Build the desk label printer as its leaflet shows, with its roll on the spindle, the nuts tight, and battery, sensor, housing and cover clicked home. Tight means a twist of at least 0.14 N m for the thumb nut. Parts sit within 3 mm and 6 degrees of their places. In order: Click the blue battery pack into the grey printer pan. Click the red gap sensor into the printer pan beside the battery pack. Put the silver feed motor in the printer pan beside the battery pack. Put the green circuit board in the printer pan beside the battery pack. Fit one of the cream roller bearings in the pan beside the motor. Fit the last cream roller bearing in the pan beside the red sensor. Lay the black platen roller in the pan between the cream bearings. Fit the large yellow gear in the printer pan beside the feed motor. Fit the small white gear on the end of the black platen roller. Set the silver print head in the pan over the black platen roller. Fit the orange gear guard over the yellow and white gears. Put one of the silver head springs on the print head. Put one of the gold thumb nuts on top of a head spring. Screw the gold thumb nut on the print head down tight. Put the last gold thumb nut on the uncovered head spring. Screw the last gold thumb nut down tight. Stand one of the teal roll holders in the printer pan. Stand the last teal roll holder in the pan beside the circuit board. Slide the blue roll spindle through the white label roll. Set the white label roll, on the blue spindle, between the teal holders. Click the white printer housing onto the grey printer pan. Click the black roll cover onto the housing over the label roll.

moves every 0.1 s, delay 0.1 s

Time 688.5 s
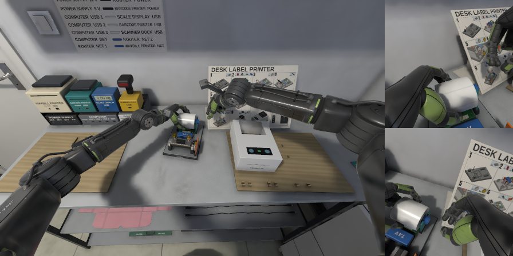C544 R519604383467594506515499599010t515534624i524559625m506560625r490540566l478539560e591554305 L493621390560579516482533407063t515493624i524414625m506415625r490457556l478458551e416589298 E500543

R508492492500499498500t500482500i500518500m500518500 Lt501492500i499504500m500503500
R515489487499499496500t500471500i500529500m500526501 L500494498t500501500i500499500m500499500
R522487482499499494500t500465500i500535500m500534501 L499489498500499500500t500503500i501497500m500497500
R529486476499498494500t500472499i500527499m500531500 L496479496501499501500t500504500i501495500m500495500
R534488472499497493500t500481498m500520499 L492472492500499502500t500499500i500506500m500500499r500503510l501503509
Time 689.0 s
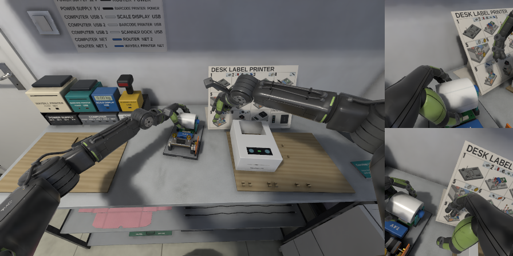C544 R526601377473596505514499599066t515507625i524589626m506586626r490540566l478539560e596550301 L493619390560579516483532407068t515496624i524413625m506413625r490457556l478458551e415588298 E500543

R536492470499497493500i500507498e529491478 L486466487500498503500t500499500i499512500m500501500
R537496469498498493500i500504499e528492476 L479463483500497504500t500499500m500501500
R538500469498498492500e528497474 L471466478499497505500t500501500i500512500m500499500
R537505469498498492500e525500474 L466472473499497505500t500494500i500501500m500503500
R534510472499498493500 L462477471500497505500t500482499i499505499m500509499r500499498l500499498
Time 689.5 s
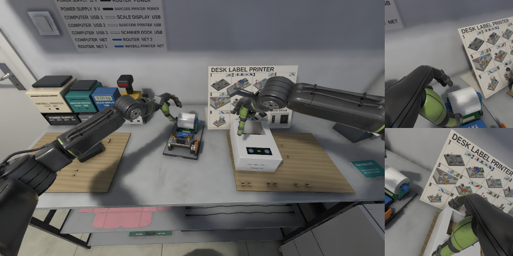C544 R546598362486599502509499600096t515488623i524606624m506606625r490540566l478539560e613547289 L483603383553582519485531406063t515496624i524424626m506412625r490460566l479461560e403582294 E500543

R530516475499497493500 L460485469499498506500t500490500i500505500m500510500r500500501l500499500
R524517480499498494500 L458490468499498506500t500489500i500505500m500512500r500500501
R517517485499499495500 L457496468499497506500t500496500i501503500m500511500l500500501
R510514491499499497500 L457500468499497506500t500497500i500501500m500504500
R504509495500499498500 L457504467498498506500t500497500m500504500e471482461
